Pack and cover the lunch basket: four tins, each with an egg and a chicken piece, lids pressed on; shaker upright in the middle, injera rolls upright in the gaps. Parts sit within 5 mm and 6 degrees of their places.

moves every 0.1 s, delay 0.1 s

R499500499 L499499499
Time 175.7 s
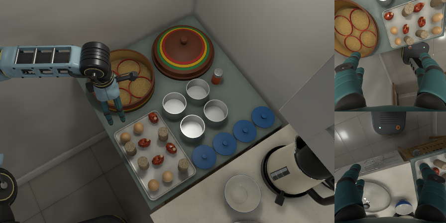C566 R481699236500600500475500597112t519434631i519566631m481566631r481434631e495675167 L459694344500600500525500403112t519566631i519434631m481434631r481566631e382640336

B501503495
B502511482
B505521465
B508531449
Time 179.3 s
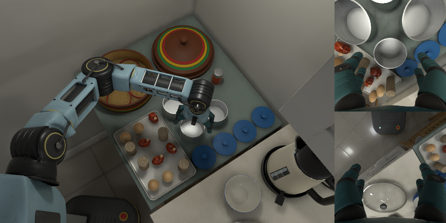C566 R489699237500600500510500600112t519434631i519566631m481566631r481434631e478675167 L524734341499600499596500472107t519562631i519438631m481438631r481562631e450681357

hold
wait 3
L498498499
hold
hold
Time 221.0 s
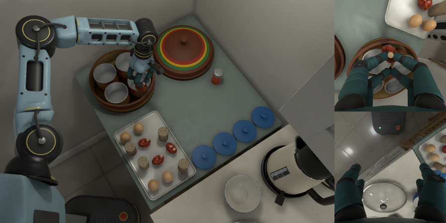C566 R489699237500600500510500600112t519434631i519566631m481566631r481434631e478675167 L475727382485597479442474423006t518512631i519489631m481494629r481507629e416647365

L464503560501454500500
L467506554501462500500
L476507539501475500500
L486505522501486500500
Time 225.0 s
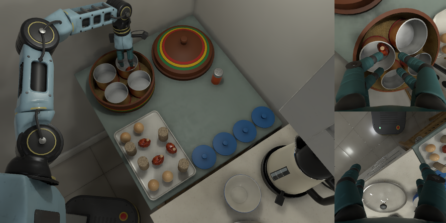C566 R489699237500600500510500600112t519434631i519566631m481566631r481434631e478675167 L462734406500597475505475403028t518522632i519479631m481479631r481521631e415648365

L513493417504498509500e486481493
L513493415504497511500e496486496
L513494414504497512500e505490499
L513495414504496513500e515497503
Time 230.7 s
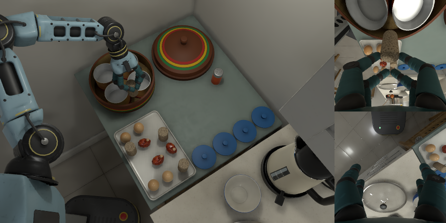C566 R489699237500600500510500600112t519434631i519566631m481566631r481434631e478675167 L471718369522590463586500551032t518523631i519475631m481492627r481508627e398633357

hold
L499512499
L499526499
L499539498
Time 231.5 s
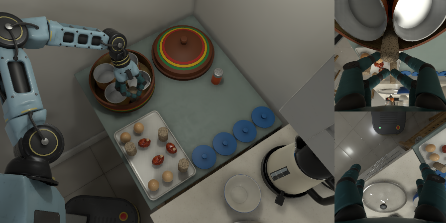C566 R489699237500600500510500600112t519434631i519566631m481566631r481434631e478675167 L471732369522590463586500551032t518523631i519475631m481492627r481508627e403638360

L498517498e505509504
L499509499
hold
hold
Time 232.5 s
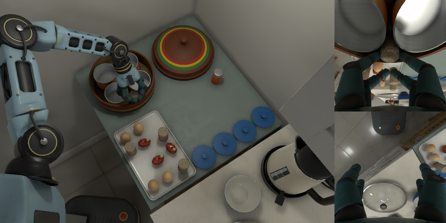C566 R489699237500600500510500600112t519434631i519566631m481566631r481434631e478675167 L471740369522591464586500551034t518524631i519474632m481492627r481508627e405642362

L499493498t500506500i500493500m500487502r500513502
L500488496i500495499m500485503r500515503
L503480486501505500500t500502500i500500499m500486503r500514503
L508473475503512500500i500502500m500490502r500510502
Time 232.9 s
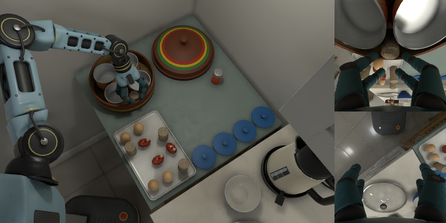C566 R489699237500600500510500600112t519434631i519566631m481566631r481434631e478675167 L471738369522591464586500551045t518530631i519468631m481482628r481518628e405641362

L513476463506526500500t500499500
L517484455509540499500
L517494453511550498500m500498501r500502501e521505508
L516500456512554496500e523510509
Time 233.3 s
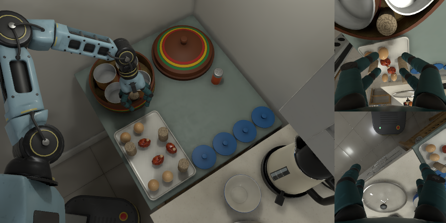C566 R489699236500600500510500600112t519434631i519566631m481566631r481434631e478675167 L475730356511593466598497521043t518529631i519470631m481472630r481528630e406637361

L515503459511555494500e523513509
L513504461510555492500e523513508
L512504461508555490500e521514507
L512504462507554489500
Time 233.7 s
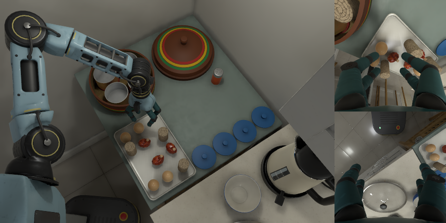C566 R489699237500600500510500600112t519434631i519566631m481566631r481434631e479675167 L480731343498597476590491457043t518529631i519470631m481471631r481529631e413640364

L512505462505554487500
L513505461503554487500
L513505459500553487500
L514505458499552487500
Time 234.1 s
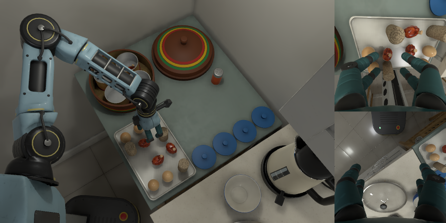C566 R489699236500600500510500600112t519434631i519566631m481566631r481434631e479675167 L484733332498598483552486416043t518529631i519470631m481471631r481529631e420645365

L514506457497547488500
L513506460497540490500
L509504471497526494500
L504501484498513497500
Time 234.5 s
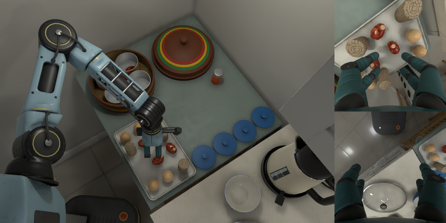C566 R489699237500600500510500600112t519434631i519566631m481566631r481434631e479675167 L490736317501598480492480402043t518529631i519470631m481471631r481529631e429651366

hold
hold
L499499500500500499500
hold
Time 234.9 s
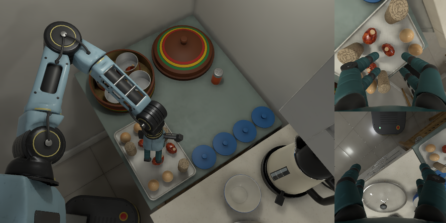C566 R489699237500600500510500600112t519434631i519566631m481566631r481434631e479675167 L490736314501598479485479403043t518529631i519470631m481471631r481529631e431653366

hold
L499500499t500490500i500511500m500505500r500495500
L499503499
L499517499t500495500i500506500m500505500r500495500
L499531499t500497500i500504500m500505500r500495500
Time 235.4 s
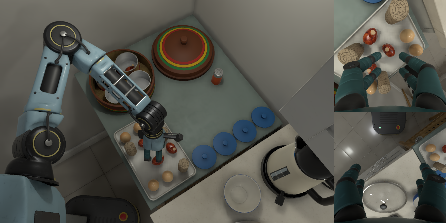C566 R489699237500600500510500600112t519434631i519566631m481566631r481434631e479675167 L490736315502598479484479403029t518522631i519477631m481474631r481526631e431653366

L497535498m500505500r500495500
L496529497i500504499m500503499r500497499
L495517497t500494498i500510497m500509497r500491497
Lt500499500i500499500m500502500r500498500
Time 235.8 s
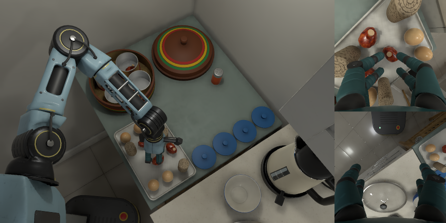C566 R489699237500600500510500600112t519434631i519566631m481566631r481434631e479675167 L490745314502598478484479403023t518520631i519481631m481479631r481521631e434657366

Lt500501501i500497501
Lt500503501
hold
hold
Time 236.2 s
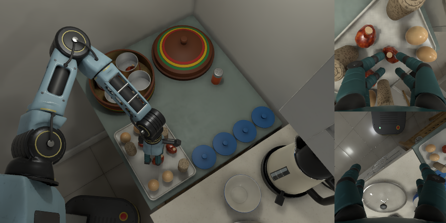C566 R489699237500600500510500600112t519434631i519566631m481566631r481434631e479675167 L489748314502598479485479403022t518519631i519481631m481481631r481519631e435658366

Lt500495500i500506500m500505500r500496500
L499500500
Lt500495500i500506500m500505500r500495500
Lt500495500i500506500m500505500r500495500
L499500499t500495500m500505500r500495500
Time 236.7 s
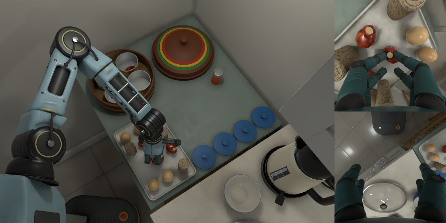C566 R489699237500600500510500600112t519434631i519566631m481566631r481434631e479675167 L490748314502598479484479403012t518514631i519486631m481486631r481515631e435658366

Lt500499500i500502499m500501500r500499500
Lt500496498i500507497m500504498r500496498
Lt500493496i500512494m500508496r500492496
Lm500508496
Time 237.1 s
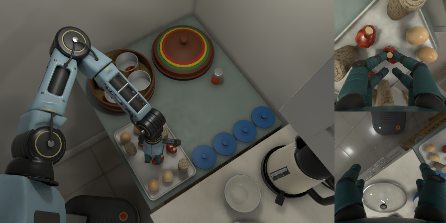C566 R489699236500600500510500600112t519434631i519566631m481566631r481434631e479675167 L490749314502598479484479403008t518513631i519488631m481489631r481511631e435658366

L499497499t500493497i500512495m500507497r500493497
L499487499
L499473501i500511496r500496499
L497455510
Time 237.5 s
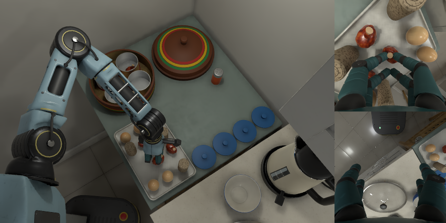C566 R489699237500600500510500600112t519434631i519566631m481566631r481434631e479675167 L490748314502598479485479403007t518512631i519489631m481494628r481507628e434657366

L493443523e466471500
L488448545
L483462564
L480480579
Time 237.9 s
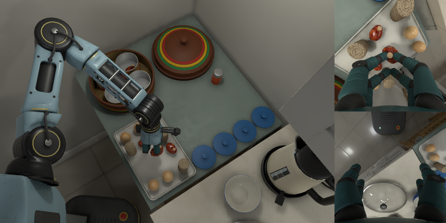C566 R489699236500600500510500600112t519434631i519566631m481566631r481434631e478675167 L488732321502598479484480403007t518512630i519489631m481494628r481507629e424648366

L480491586
L479497588e476491493
L479499588e484498496
L478500588e492504499
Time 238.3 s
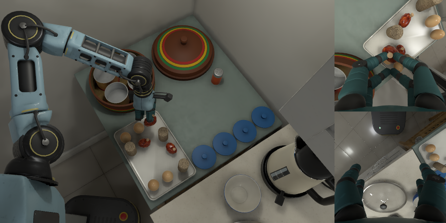C566 R489699237500600500510500600112t519434631i519566631m481566631r481434631e478675167 L482727348502598478484479404007t518512630i519489631m481494628r481507629e412640363

L478502586
L480506575
L483508561
L489507538
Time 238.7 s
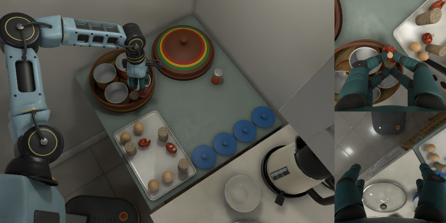C566 R489699237500600500510500600112t519434631i519566631m481566631r481434631e478675167 L476727377502597477485478404007t518512630i519489631m481494628r481507629e410642363

hold
hold
Lt500495499i500508497m500501500r500499500
Lt500497500i500505498m500498501r500501501
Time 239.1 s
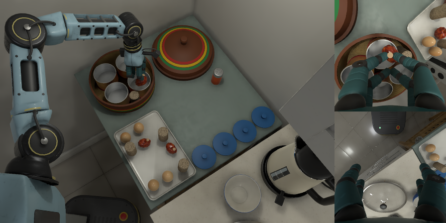C566 R489699237500600500510500600112t519434631i519566631m481566631r481434631e478675167 L473729387502598478484479404007t518512630i519489631m481494628r481507629e412643364

Lt500497499r500501500
L499508500
L499523500500499500500
L499536500
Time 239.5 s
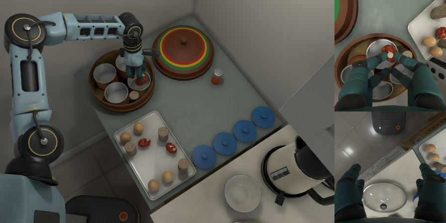C566 R489699237500600500510500600112t519434631i519566631m481566631r481434631e478675167 L473730387502598479484479403007t518513631i519489631m481492629r481508629e412643364

L500541499
L499536499501499500500t500495498i500507497m500502499r500499499
L499527499t500494498i500508497m500503499r500497499
L498516499i500509496m500504498
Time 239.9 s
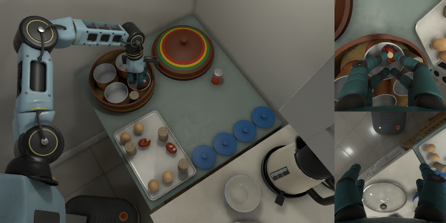C566 R489699237500600500510500600112t519434631i519566631m481566631r481434631e478675167 L474743387502598478486479403007t518512631i519489631m481492629r481508629e417647366

Lt500493498i500510496r500496499
L499502499t500494498m500503499r500497499
Lt500497499i500506498m500499501r500501501
hold
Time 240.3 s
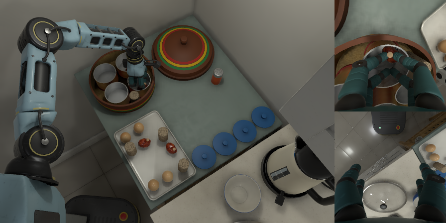C566 R489699236500600500510500600112t519434631i519566631m481566631r481434631e478675167 L474747387502598479486479403007t518512631i519489631m481494629r481507629e419649366

hold
Lt500498500i500503499
L499498499t500499500i500501500r500499500
Lt500502500i500498500m500498500r500502500
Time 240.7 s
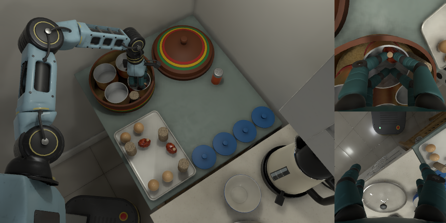C566 R489699237500600500510500600112t519434631i519566631m481566631r481434631e478675167 L474747387502598479486479403008t518512631i519488631m481492630r481508630e419649366

L499497499t500504500i500496500m500496500r500504500
L500495500
L501491501i500497500m500497500
L502483501m500496501r500504501
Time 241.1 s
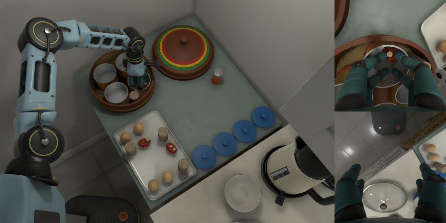C566 R489699237500600500510500600112t519434631i519566631m481566631r481434631e478675167 L474747387502598479486479403013t518515631i519486632m481490630r481510630e419649366

L502475501m500496501r500504501
L501469500m500496501r500504501
L500469500e490495498
L499477500i500500499
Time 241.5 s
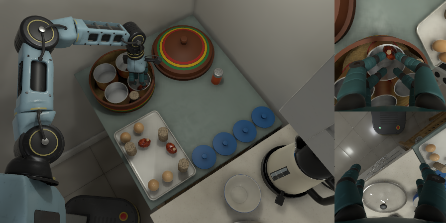C566 R489699237500600500510500600112t519434631i519566631m481566631r481434631e478675167 L475740388502598479486480403017t518516631i519483632m481485631r481515631e416646365

hold
Lr500501500
L500498499
hold
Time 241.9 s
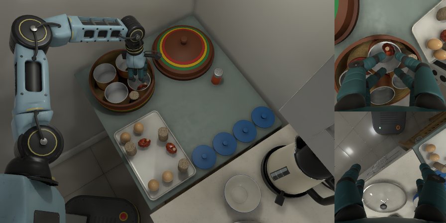C566 R489699236500600500510500600112t519434631i519566631m481566631r481434631e478675167 L475734388502598479486480403016t518516631i519484631m481484631r481516631e414645365

Lm500499500
L502498490501500501500t500512499i500488500m500488500r500512500
L507496475502500502500t500516499i500484500m500484500r500516500
L514494456504499505500t500513500
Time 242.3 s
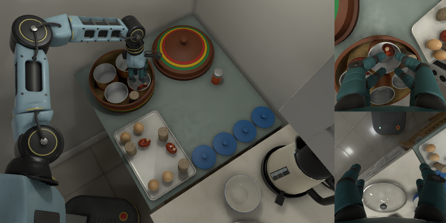C566 R489699237500600500510500600112t519434631i519566631m481566631r481434631e478675167 L475734387502598479486480403021t518519631i519481631m481482631r481519631e414645365

L520493439507498508500
L524492429509497511500r500503500
L526491424510496513500i500499500
L526491424510495514500
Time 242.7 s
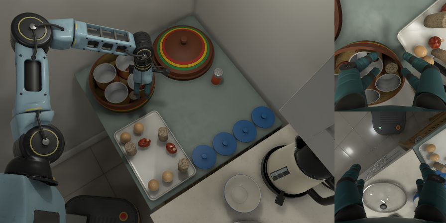C566 R489699236500600500510500600112t519434631i519566631m481566631r481434631e478675167 L481732370494599486489486402047t518532631i519468631m481469631r481532631e416643365

L525492424510495514500
L523493430509495512500
L519493440507496509500
L514494457504497505500
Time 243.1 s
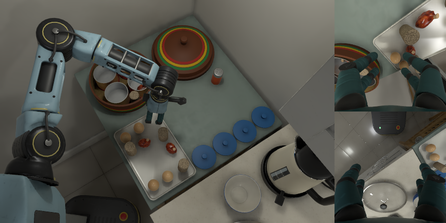C566 R489699237500600500510500600112t519434631i519566631m481566631r481434631e479675167 L489729345479598497496496400048t518532631i519468631m481468631r481532631e430652366

L507496475
hold
hold
hold
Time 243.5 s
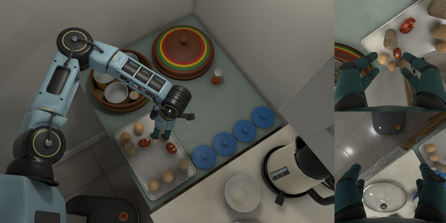C566 R489699236500600500510500600112t519434631i519566631m481566631r481434631e479675167 L493728335474597501499500400048t518532631i519468631m481468631r481532631e439658365

hold
L499516499
L498531499
L498537500
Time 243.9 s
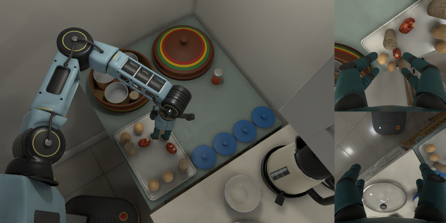C566 R489699237500600500510500600112t519434631i519566631m481566631r481434631e479675167 L493728334474597500499500400048t518532631i519468631m481468631r481532631e439659365

L498530500
L498518500
hold
hold
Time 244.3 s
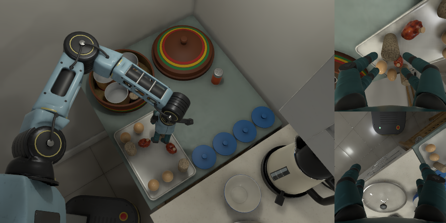C566 R489699237500600500510500600112t519434631i519566631m481566631r481434631e479675167 L492740335474596500499500400048t518532631i519468631m481468631r481532631e441662365

hold
L499499499
hold
Lt500488500i500512500m500512500r500488500
L499500499
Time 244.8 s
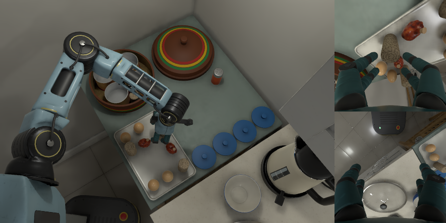C566 R489699237500600500510500600112t519434631i519566631m481566631r481434631e479675167 L492741335474597500499500400048t518532631i519468631m481468631r481532631e441662365

Lt500488500i500512500m500512500r500488500
L499500499t500499499i500503499m500501499r500498499
Lt500495498i500510497m500505498r500495498
Lt500491496i500516495m500510496r500490496
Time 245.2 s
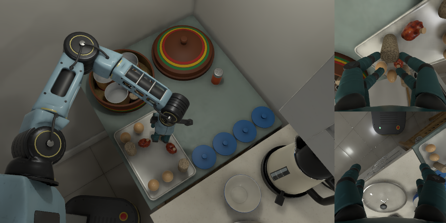C566 R489699236500600500510500600112t519434631i519566631m481566631r481434631e479675167 L492741334474597500499500400033t518524632i519474632m481480631r481520631e441662365

Lt500489496i500516495r500489496
Lt500487496i500519494m500510496r500490496
L499497499m500506498r500494498
L499488499
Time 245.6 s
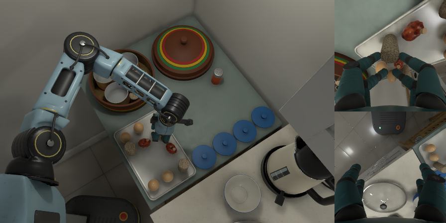C566 R489699237500600500510500600112t519434631i519566631m481566631r481434631e479675167 L492741335474597500499500400032t518523631i519475631m481488627r481512627e441662365

L499474500m500501500r500499500
L497455507500497500500
L494442518500494500500
L487447540500489501500e469474505
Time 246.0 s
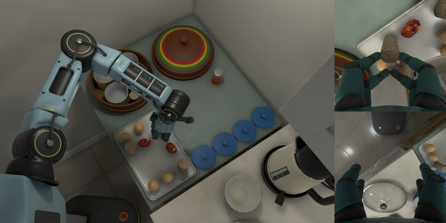C566 R489699237500600500510500600112t519434631i519566631m481566631r481434631e479675167 L492734335475597500499500400032t518523631i519475631m481492626r481508626e439659365

L481460560500485501500
L477478575500482501500
L475489582500480501500
L475496584501479500500
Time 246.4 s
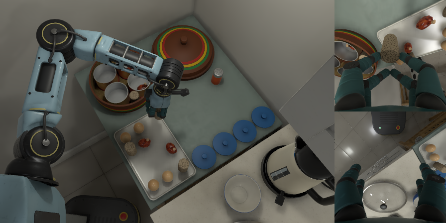C566 R489699236500600500510500600112t519434631i519566631m481566631r481434631e479675167 L489720349475597497512500401032t518523631i519475631m481492626r481508626e428650366

L475498585501479500500
L475498585501480500500
L475498583501482500500
L477499573502486500500
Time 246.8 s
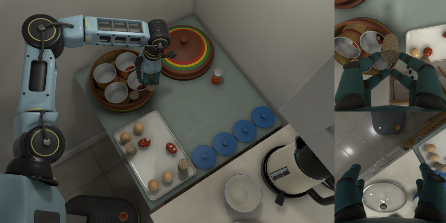C566 R489699237500600500510500600112t519434631i519566631m481566631r481434631e478675167 L481719377476596490535499406032t518523631i519475631m481492626r481508626e422646366

L481500560502489500500
L488500537
L493499518
hold
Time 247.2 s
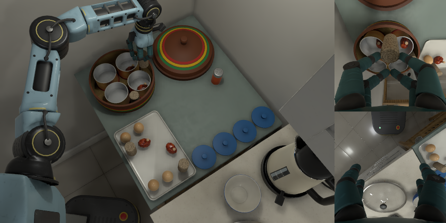C566 R489699237500600500510500600112t519434631i519566631m481566631r481434631e478675167 L474718403478596485551499414032t518523631i519475631m481492626r481508626e425648366

hold
hold
hold
L500513499
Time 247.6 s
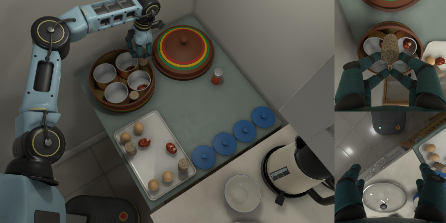C566 R489699236500600500510500600112t519434631i519566631m481566631r481434631e478675167 L474718404478597486551500414032t518523631i519475631m481492626r481508626e426648366

L499526499
L499539499
L498543499
L498540499
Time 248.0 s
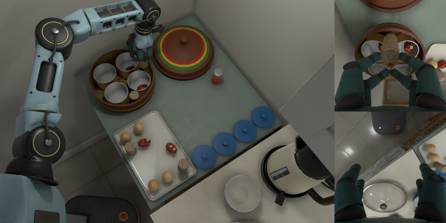C566 R489699237500600500510500600112t519434631i519566631m481566631r481434631e478675167 L474724404478597486551500414032t518523631i519475631m481492626r481508626e428650366

L498533499
L499524499
L499516499
L499509499
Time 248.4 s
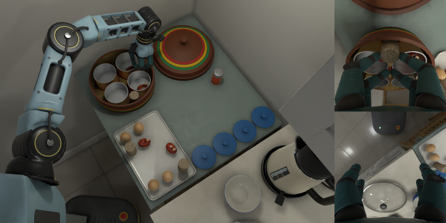C566 R489699237500600500510500600112t519434631i519566631m481566631r481434631e478675167 L474738404477596486552500414032t518523631i519475631m481492626r481508626e431654366

Lt500490498i500517495m500498501r500502501
Lt500493499i500512497m500493503r500507503
Lt500494499i500510497m500492503r500508503
hold
